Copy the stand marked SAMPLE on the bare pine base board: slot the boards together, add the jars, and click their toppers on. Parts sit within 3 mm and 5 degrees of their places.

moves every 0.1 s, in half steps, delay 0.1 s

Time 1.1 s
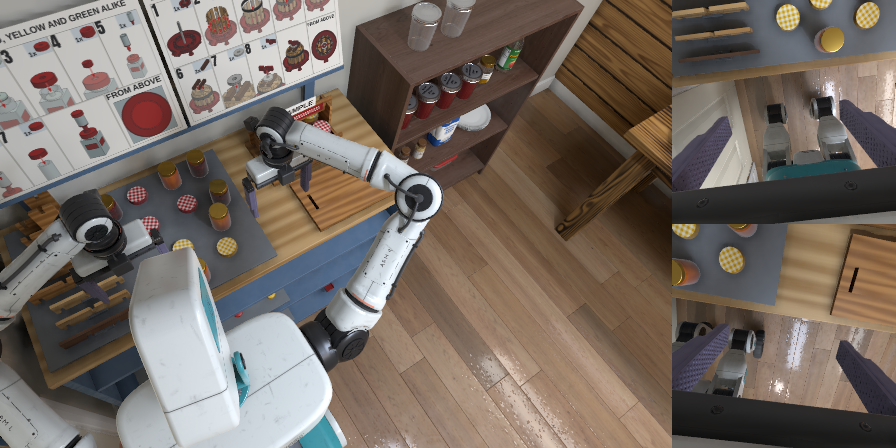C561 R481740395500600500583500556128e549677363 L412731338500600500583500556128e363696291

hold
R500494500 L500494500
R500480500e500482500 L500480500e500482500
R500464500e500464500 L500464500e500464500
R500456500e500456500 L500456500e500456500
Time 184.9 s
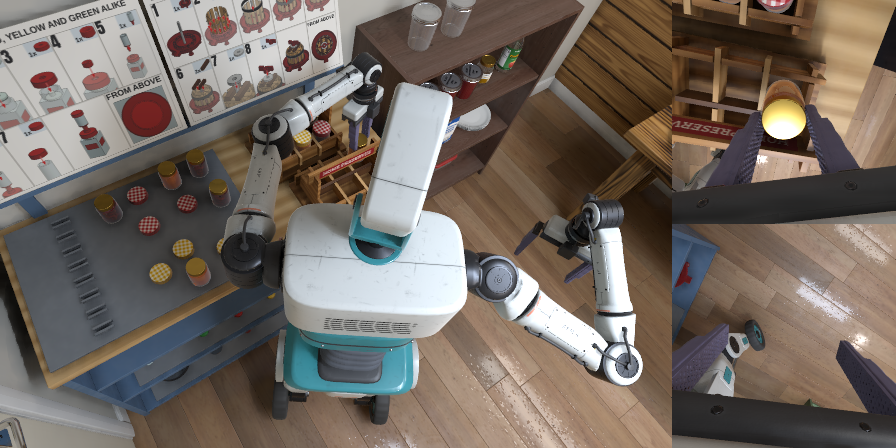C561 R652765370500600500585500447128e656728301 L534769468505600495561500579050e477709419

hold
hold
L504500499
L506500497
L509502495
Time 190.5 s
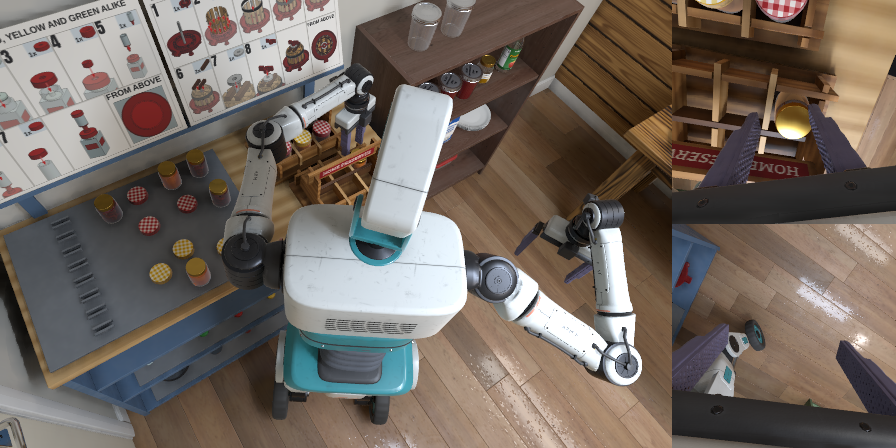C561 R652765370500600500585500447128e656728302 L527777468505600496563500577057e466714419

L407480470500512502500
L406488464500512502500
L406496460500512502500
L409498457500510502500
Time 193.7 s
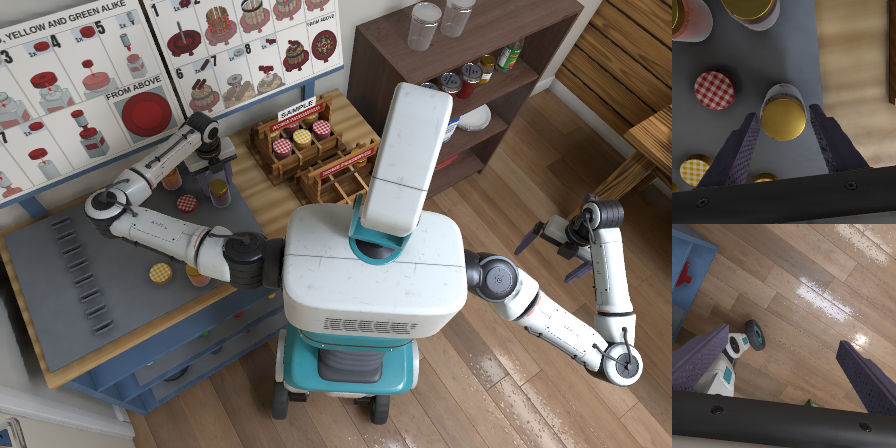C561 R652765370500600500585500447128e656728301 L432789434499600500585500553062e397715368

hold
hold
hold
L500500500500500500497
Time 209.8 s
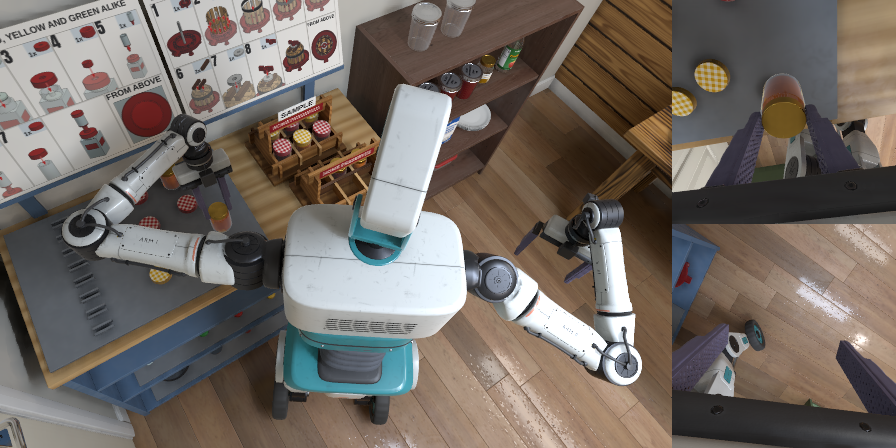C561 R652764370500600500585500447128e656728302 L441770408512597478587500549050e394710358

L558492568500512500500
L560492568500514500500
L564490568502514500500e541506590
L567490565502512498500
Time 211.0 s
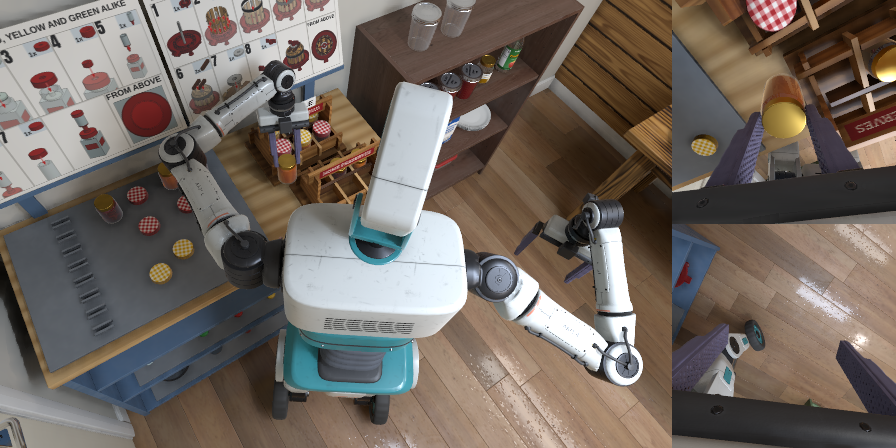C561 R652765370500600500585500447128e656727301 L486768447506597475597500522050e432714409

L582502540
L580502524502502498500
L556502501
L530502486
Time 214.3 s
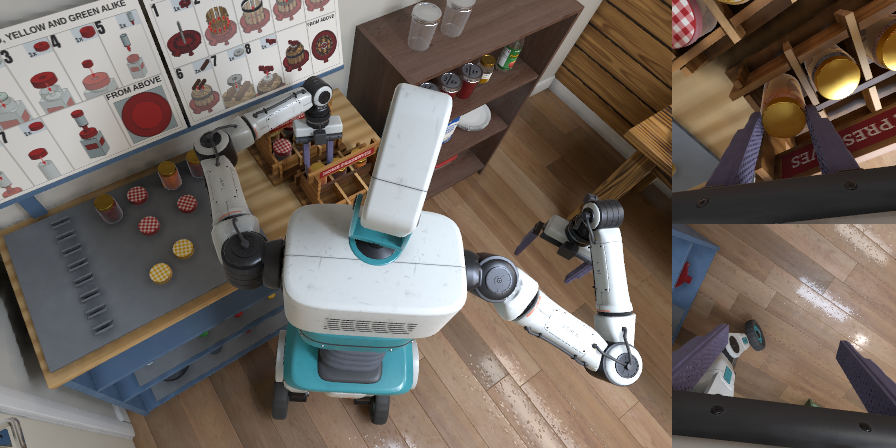C561 R652765370500600500585500447128e656728302 L505781447506597477598499520050e444719414

L500508500
L500508500
L500510500
L500510498
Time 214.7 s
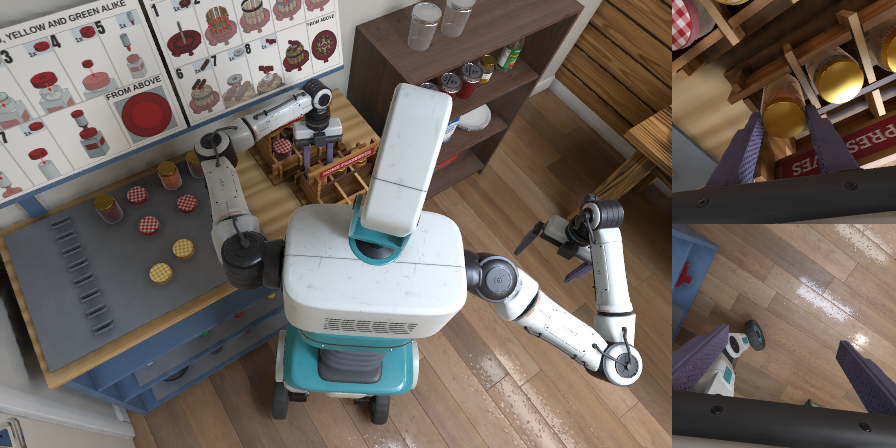C561 R652765370500600500585500447128e656728302 L505783447506597477598499520050e444720414

L500508498
L500506500
L500504502
L500504502
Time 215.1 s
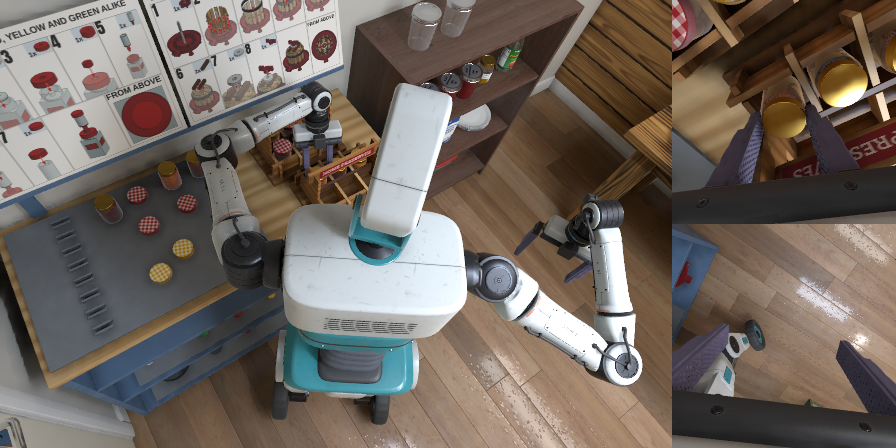C561 R652765370500600500585500447128e656728302 L505785447506597477598499520050e444721414

L500504500
L500504500
L500504500
L500504500
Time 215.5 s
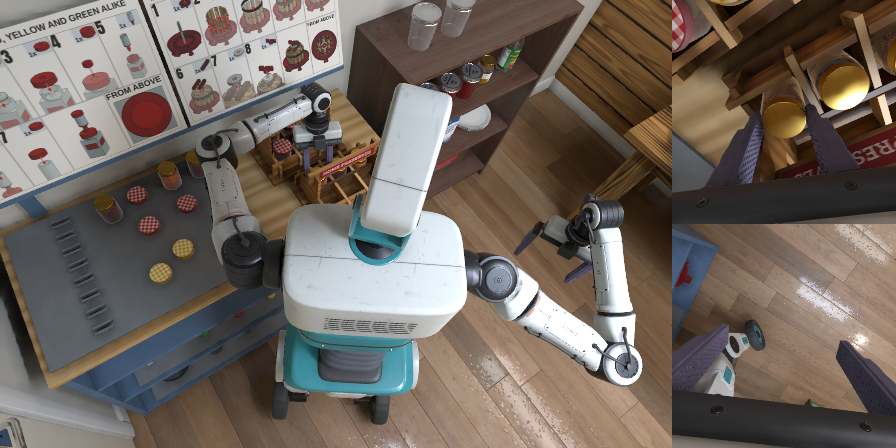C561 R652765370500600500585500447128e656728302 L505787447506597477598499520050e444722414

L500504500
hold
L500498500
hold
hold
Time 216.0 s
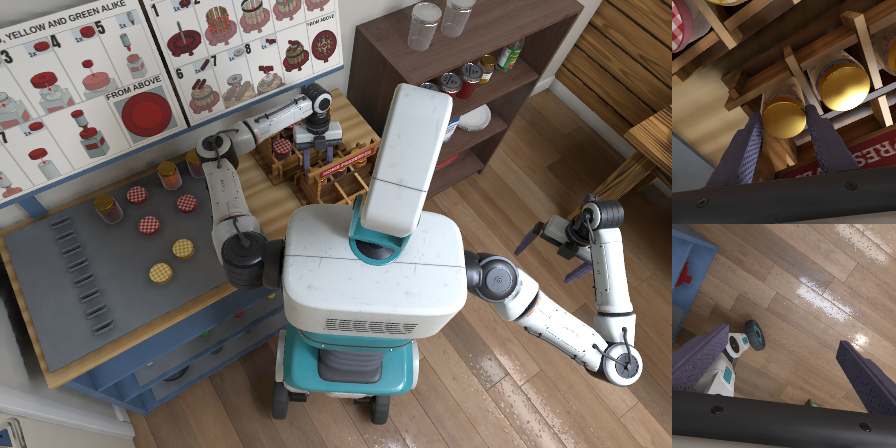C561 R652765370500600500585500447128e656728302 L505787447505597477598499519050e444722414

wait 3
L500500500500500500514
L500500500500500500507
L498490502
L495476505
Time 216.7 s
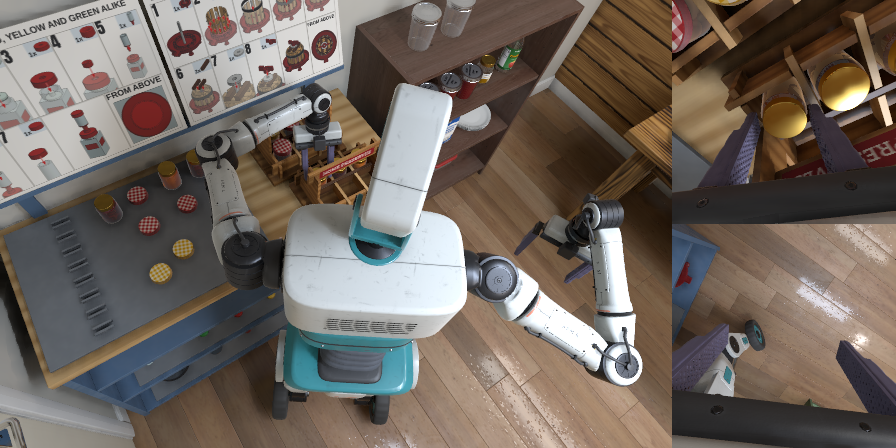C561 R652765370500600500585500447128e656728302 L504785447505597477598499519064e444722414

L494466517
L493464523
L496476516
hold
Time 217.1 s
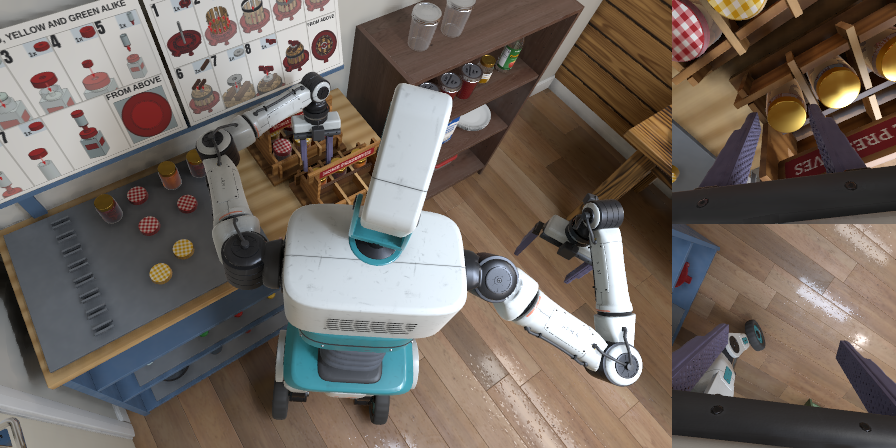C561 R652765370500600500585500447128e656728302 L503779451506597477598499520057e445718415

hold
hold
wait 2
L478496497506498503500
L454490494512496503500
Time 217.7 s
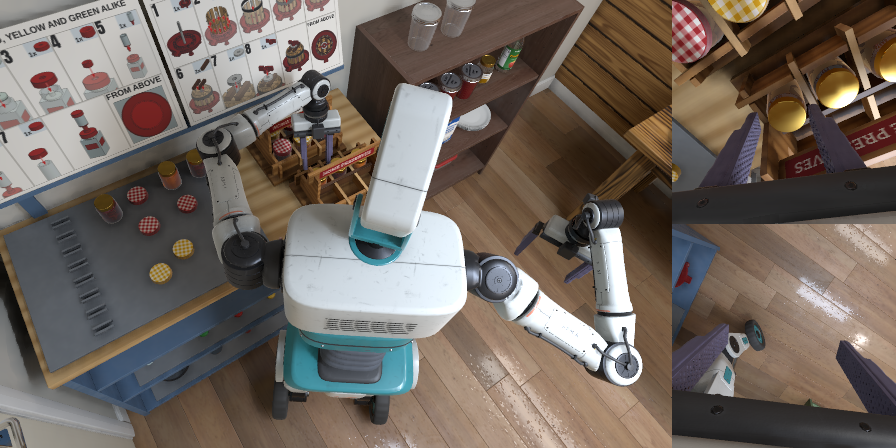C561 R652765370500600500585500447128e656728302 L502779451505598479598500520057e443718414

L429484491519492506500
L413484489525490509505
L409486487527490509500
L411492485529488510504e417484441
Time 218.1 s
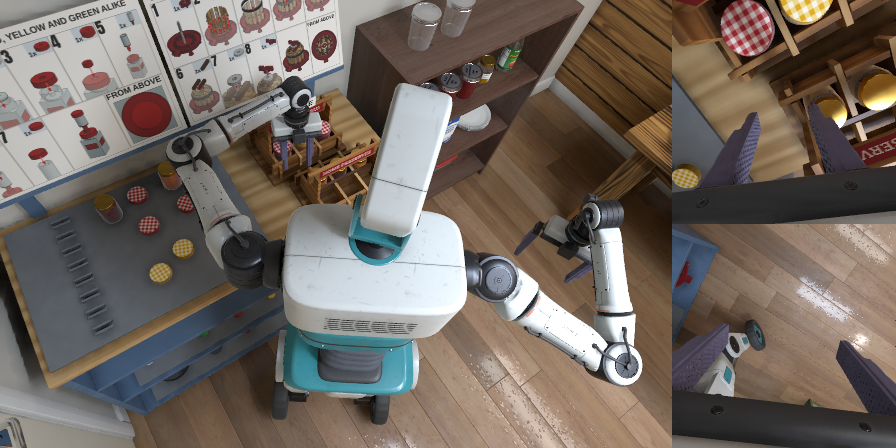C561 R652765370500600500585500447128e656728302 L484776449500600497596501527057e425716405

L415494486529486510500
L417494484529486512500
L415496484529488512500
L413498485529488512500
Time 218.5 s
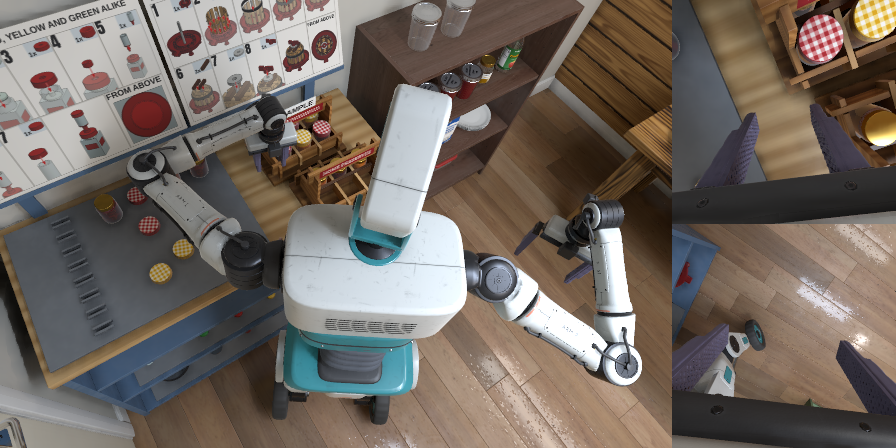C561 R652765370500600500585500447128e656728302 L465774445492598520593501536061e409714390

L407500489527488513500
L402502492527490513505
L400506496527490513500
L399508500526490515500
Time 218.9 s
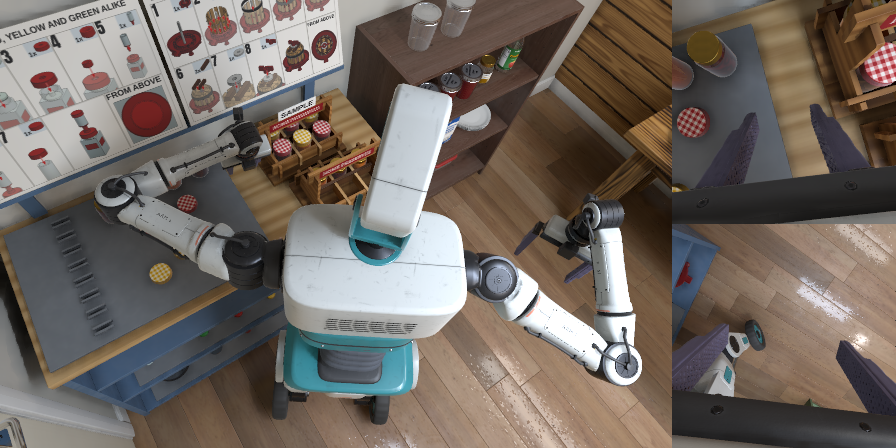C561 R652765370500600500585500447128e656728302 L444775444480590539590500544061e398713371

L400510510526490515500
L403512520526492515497
L409518535521494513500
L420522547513498508500
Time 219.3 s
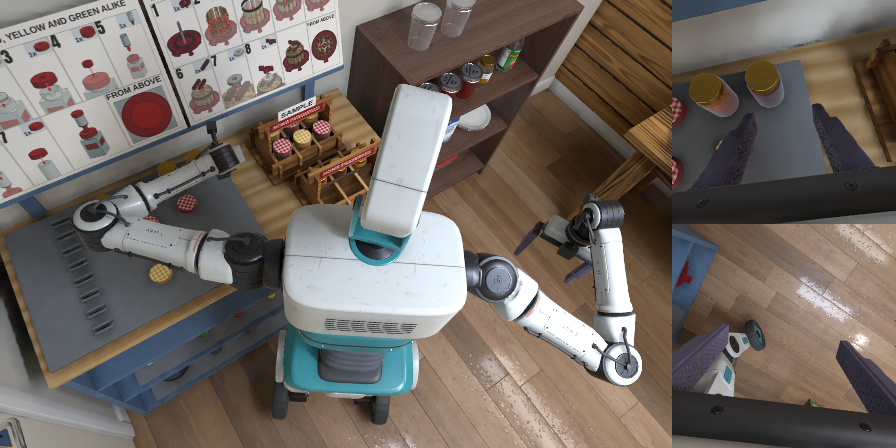C561 R652765370500600500585500447128e656728302 L423778448469579553587501550066e394712358

L444518544507500505500
L466510532506500503500
L483504520
L490502513
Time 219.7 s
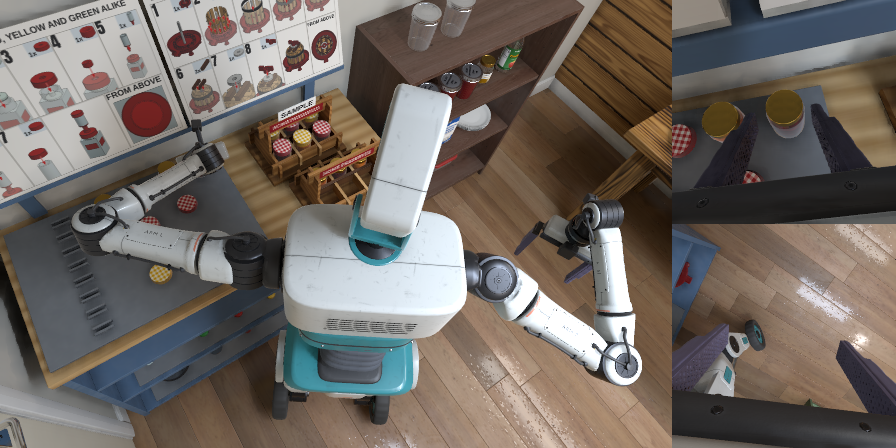C561 R652765370500600500585500447128e656728302 L414780456467576556587501550063e394713358

L495502507
hold
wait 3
L498506504
L495514509
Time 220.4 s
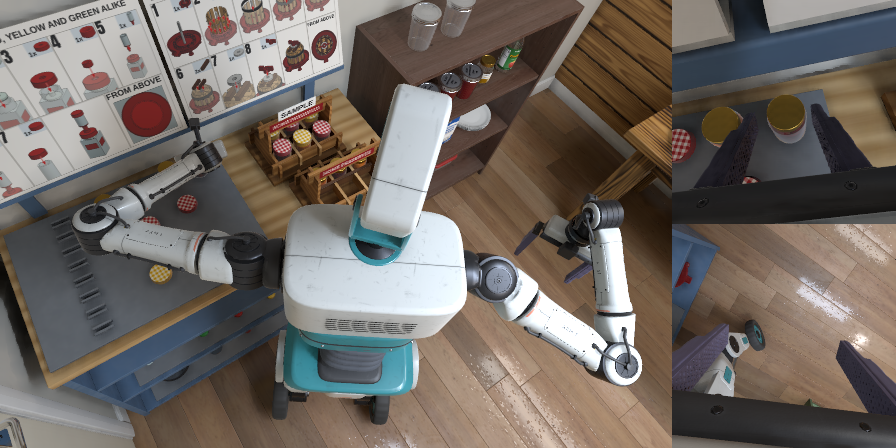C561 R652765370500600500585500447128e656728302 L413781457467576556587501550063e394713358

L492522515
L492526519502500500497e504502517
L492522515502498500508
L495514511
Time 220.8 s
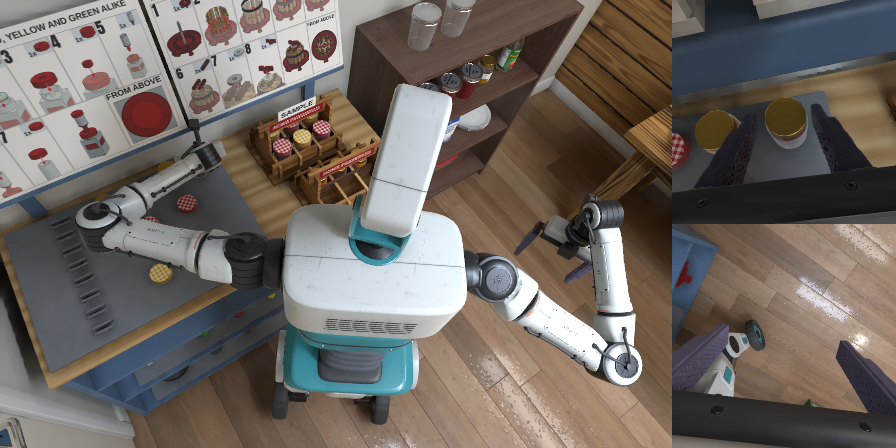C561 R652764370500600500585500447128e656728301 L412786460467575557587501550063e395714362

L496510503
hold
L500500500500502500497
hold
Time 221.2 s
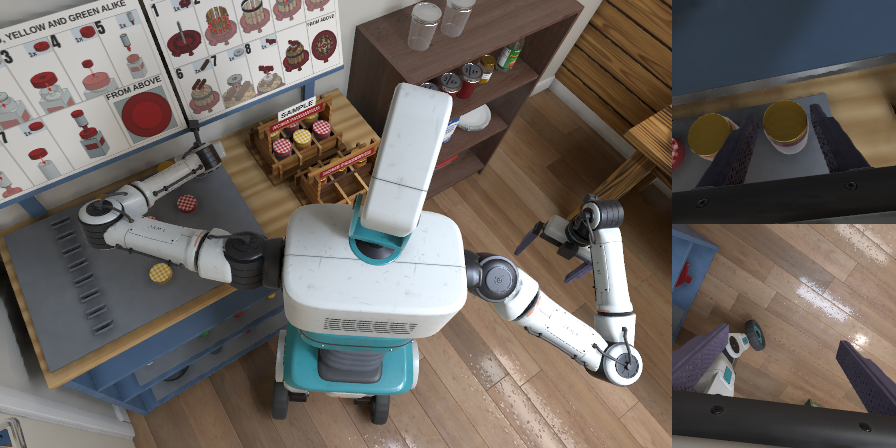C561 R652765370500600500585500447128e656728301 L411787461467575557586500550061e395714362

hold
L500500500500498500496
L500500500500498500508
L500500500500500500497
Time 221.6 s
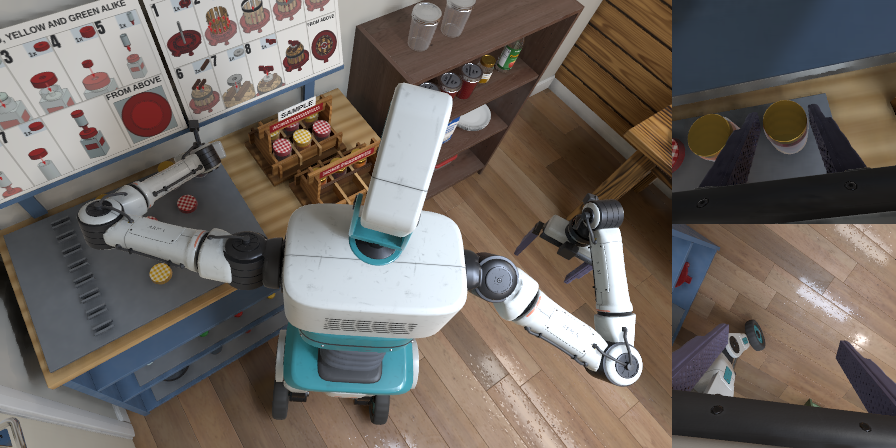C561 R652765370500600500585500447128e656728301 L411787461467575557586500550057e395714362

hold
hold
hold
L500500500500500500497
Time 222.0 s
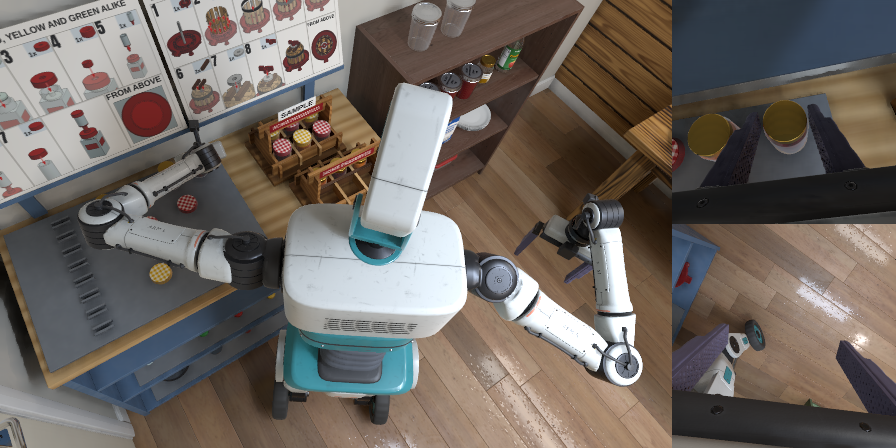C561 R652765370500600500585500447128e656728301 L411787461467575557586500550054e395714362

hold
L500500500500500500497
hold
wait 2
L500494500500500500490
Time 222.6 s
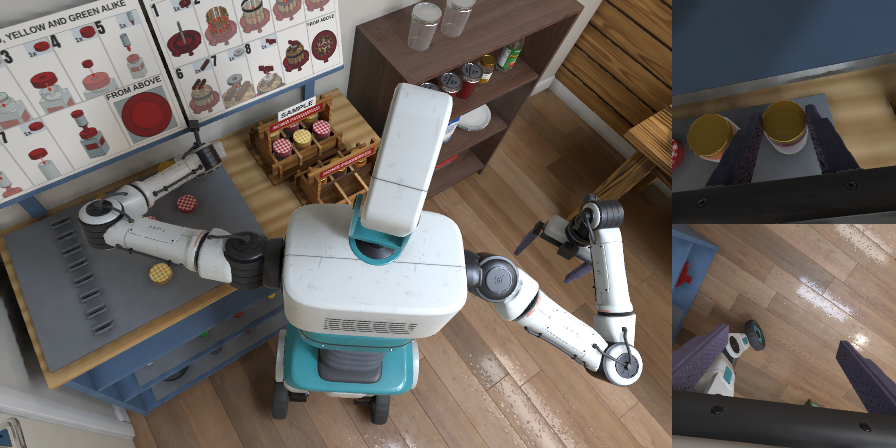C561 R652765370500600500585500447128e656728301 L411787461467575557587500550050e395714362

L500490496500500500490
L507484491500500500490
L516482484
L536476472500496500500
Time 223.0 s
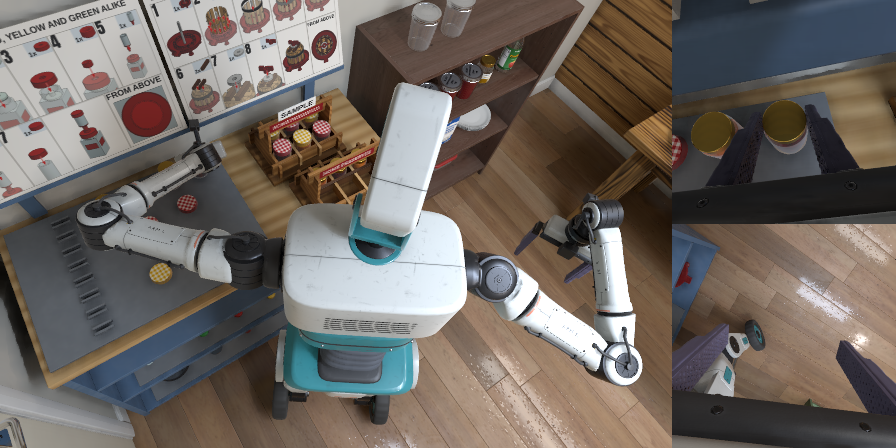C561 R652765370500600500585500447128e656728301 L413785459467576556587500550050e394714361

L555474464498492500500
L569480466498492500500
L572488471498492498500
L574492473498492498500
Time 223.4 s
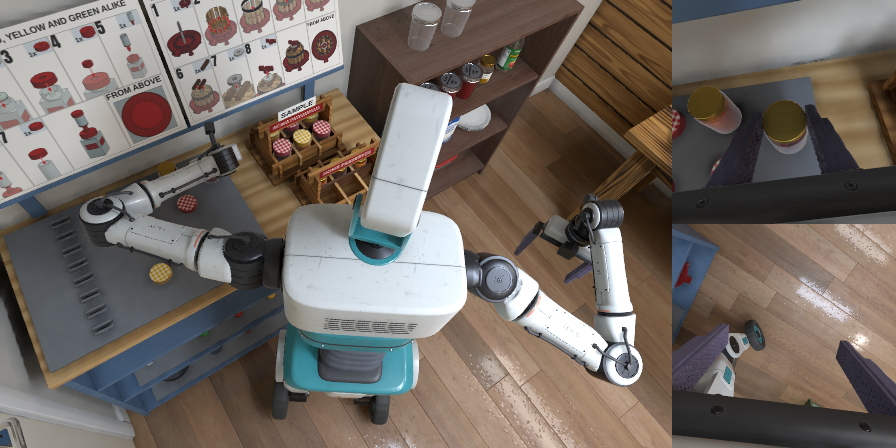C561 R652765370500600500585500447128e656728301 L428781451464577553583501556050e396715366

L576490475498492498500
L574490475498492498500e529512560
L572490473498492498500
L572492471496494498500
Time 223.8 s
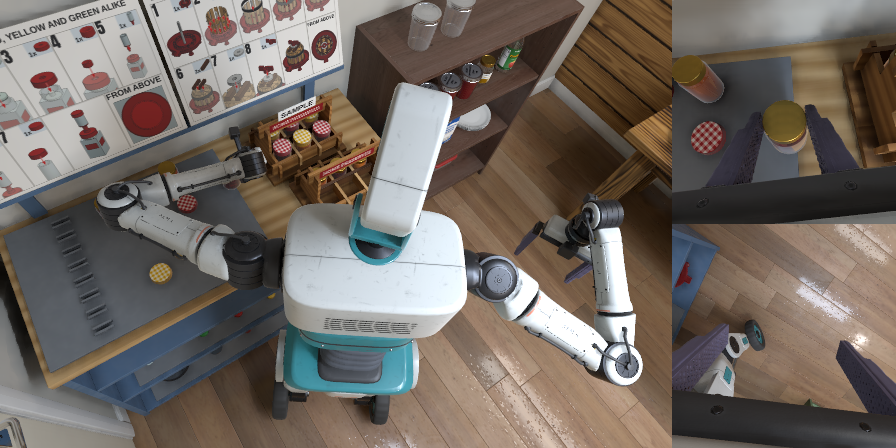C561 R652765370500600500585500447128e656728301 L442779446462578550580500560050e401718378

L574494469496494498500
L574494469496494498500
L574494471496496498500e549514560
L572494469497496496500e551506559
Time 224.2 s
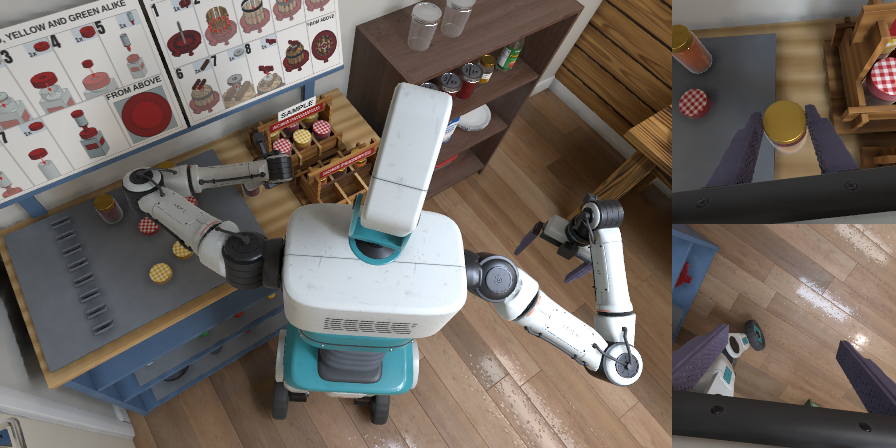C561 R652765370500600500585500447128e656727301 L458778439461580546577501564050e411723391

L571492466497496496500e555494559
L569492464497496496500e559480558
L567488462496496498500e561472558
L564484455496498498500e562468552
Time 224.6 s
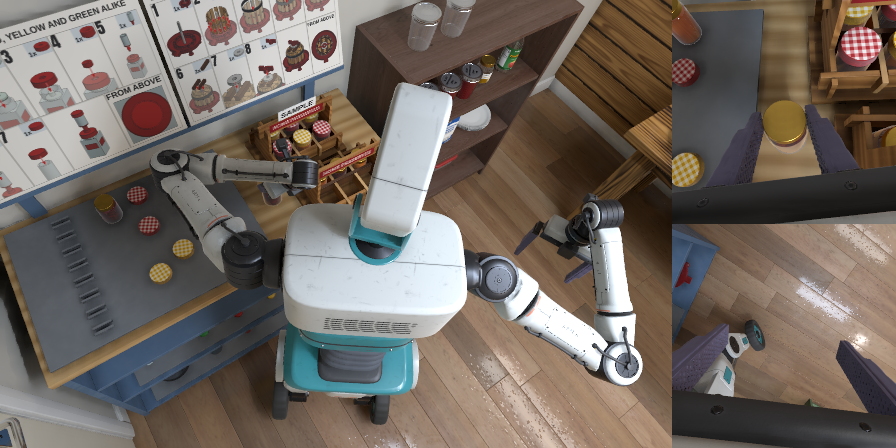C561 R652765370500600500585500447128e656728302 L473776431462582542575501566050e424719404

L560480451496502498500e559460546
L557476449496506498500e560452540
L553476446496506498500e564450536
L554472450498506498500e573446531
